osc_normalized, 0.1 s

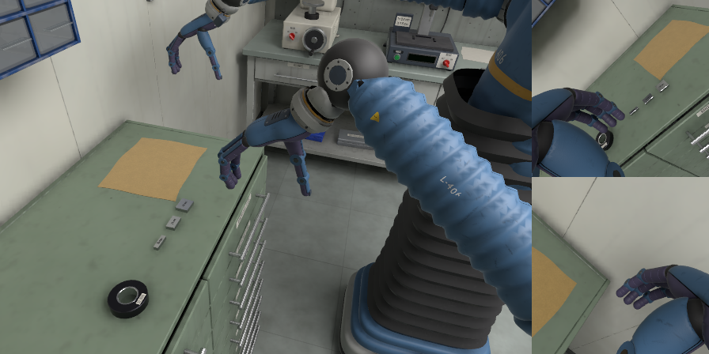R 837 115 304, -1 4 -100, 100 1 -1, 107, tips 15 -18 142, 23 104 142, 6 104 142, -10 106 137. L 529 521 311, -1 -4 -100, -100 -1 1, 108, tips 15 18 142, 23 -104 143, 6 -105 142, -10 -104 137. Camera 428 1007 702, 18 -77 -61, -96 -26 5

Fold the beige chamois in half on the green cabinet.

[0.001, 0.027, -0.020, 0.009, 0.005, -0.004, -0.72, 0.000, 0.008, 0.003, 0.000, -0.009, 0.001, 0.000, -0.008, 0.000, 0.000, 0.000, 0.000, 0.084, -0.039, -0.023, -0.007, 0.002, -0.002, -0.80, 0.000, 0.032, -0.011, -0.001, -0.012, -0.006, 0.000, 0.011, 0.000, 0.000, 0.000, 0.000]
